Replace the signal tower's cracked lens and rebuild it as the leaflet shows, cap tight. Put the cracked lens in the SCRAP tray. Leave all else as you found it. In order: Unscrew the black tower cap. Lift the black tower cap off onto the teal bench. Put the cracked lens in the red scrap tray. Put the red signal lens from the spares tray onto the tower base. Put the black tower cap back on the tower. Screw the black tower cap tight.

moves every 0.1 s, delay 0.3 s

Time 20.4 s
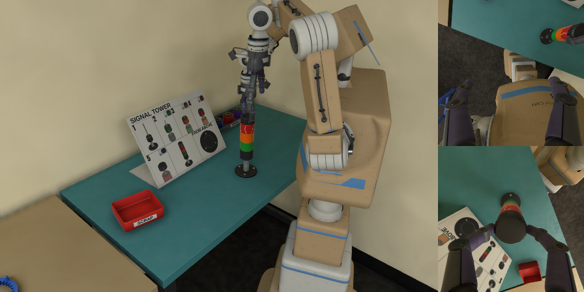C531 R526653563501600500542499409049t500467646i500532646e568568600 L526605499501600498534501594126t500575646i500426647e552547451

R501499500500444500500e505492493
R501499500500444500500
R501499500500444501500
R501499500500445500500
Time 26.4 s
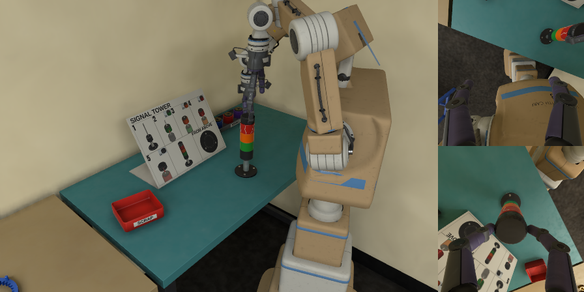C531 R526652563501600500519499402052t500465647i500534647e567569600 L527605499501600498534501594126t500575646i500426647e552547451

R501499499500475501500t500514497
R501499500500457501500t500517496i500478494
R501499500500447500500
R500499499500446500500e505492492
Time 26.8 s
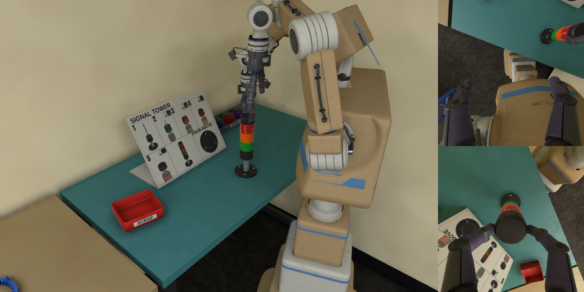C531 R526653563501600500535499406050t500466646i500533646e567569600 L526605499501600498534501594126t500575646i500426647e552547451

R500499499500444500500e506491492
R501498499500444501500e505492493
R501499499500445501500e505493494
R501499500500445500500
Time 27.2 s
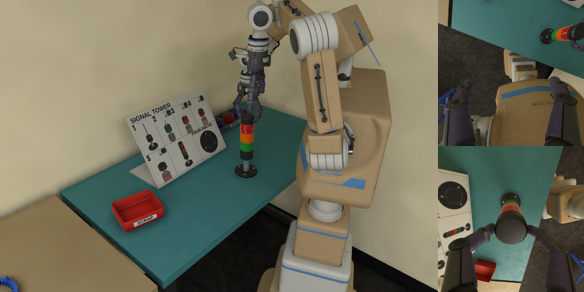C531 R527653563501600500591499458050t500467646i500533646e570566598 L527605499501600498534501594126t500575646i500426647e552547451

R501499500500445500500
R501499499500445501500
R501499499500446501500
R501499500500446500500
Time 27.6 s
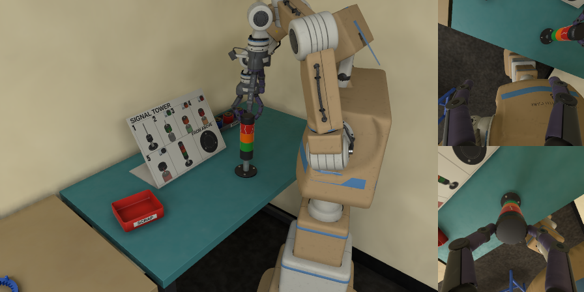C531 R528653564501600501593499536050t500467646i500533646e572563595 L526605499501600498534501594126t500575646i500426647e552547451

R501499500500444500500
R501499500500445500500
R501499500499444500500e500500500
R501499500499446500500e498502503
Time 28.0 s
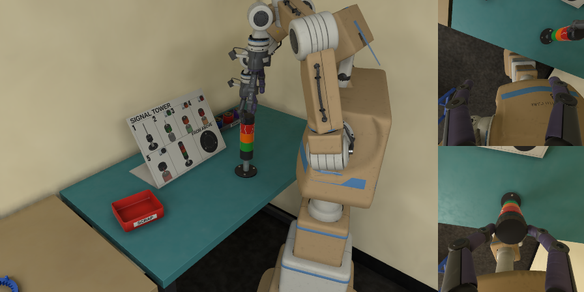C531 R528653565500600501540499591050t500467646i500533646e574560592 L527605499501600498534501594126t500575646i500426647e552547451

R501499500499445501500e497503504
R501499499500444501500e499500500
R501500499500445500500e501498495
R501500499500447500500
